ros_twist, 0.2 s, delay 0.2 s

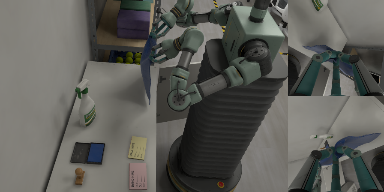R 474 -146 1183, 66 42 -62, -66 -7 -75, 3, tips 0 -9 148, 9 5 146, -9 4 147. L 475 63 1184, 68 -26 -69, 69 -9 72, 0, tips 0 6 147, 6 -1 145, -11 -5 146. Camera 522 1120 1929, -1 -72 -69, -100 -4 6

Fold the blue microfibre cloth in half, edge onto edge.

right_twist: {linear: {x: 0.000, y: 0.000, z: 0.000}, angular: {x: 0.00, y: 0.00, z: 0.00}}
right_gripper: {position: 0.024}
right_thumb: {thumb_x: 0.000, thumb_y: 0.000, thumb_z: 0.000}
right_index: {index_x: 0.000, index_y: 0.000, index_z: 0.000}
right_middle: {middle_x: 0.000, middle_y: 0.000, middle_z: 0.000}
left_twist: {linear: {x: 0.000, y: 0.000, z: 0.000}, angular: {x: 0.00, y: 0.00, z: 0.00}}
left_gripper: {position: 0.024}
left_thumb: {thumb_x: 0.000, thumb_y: 0.000, thumb_z: 0.000}
left_index: {index_x: 0.000, index_y: 0.000, index_z: 0.000}
left_middle: {middle_x: 0.000, middle_y: 0.000, middle_z: 0.000}
